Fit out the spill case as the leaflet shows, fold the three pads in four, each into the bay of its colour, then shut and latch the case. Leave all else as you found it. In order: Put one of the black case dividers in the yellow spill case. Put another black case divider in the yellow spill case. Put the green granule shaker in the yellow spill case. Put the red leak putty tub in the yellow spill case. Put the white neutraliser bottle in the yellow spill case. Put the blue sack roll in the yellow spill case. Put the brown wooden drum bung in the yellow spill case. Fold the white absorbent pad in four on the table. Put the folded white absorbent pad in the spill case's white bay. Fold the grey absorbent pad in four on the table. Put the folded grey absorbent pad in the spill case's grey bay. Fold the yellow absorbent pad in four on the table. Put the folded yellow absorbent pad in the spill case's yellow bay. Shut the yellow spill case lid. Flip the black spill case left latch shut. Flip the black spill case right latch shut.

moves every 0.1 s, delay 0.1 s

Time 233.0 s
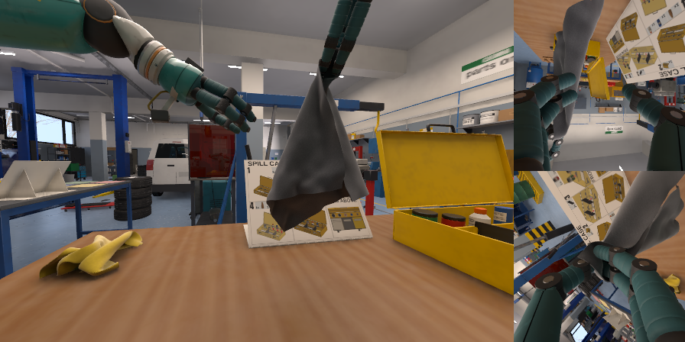C503 R533457328494568573464567435000t500493645i512501646m488503647e599445253 L491483335578553533461501592055t500537646i512464647m488465647e383464277 E512503

L486504495501502498500
L479509491502503495500
L482517487503503493500
L493524484504503491500
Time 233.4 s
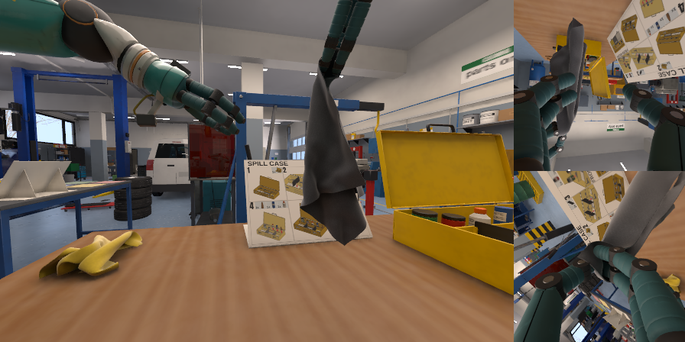C503 R533457328494568573464567435000t500493645i512501646m488503647e599445253 L486484333581549532463501593055t500537646i512464647m488465647e377466271 E512503

L506531483504502490500
L515534484503502490500
L518537485503502490500
L516538486503502490500
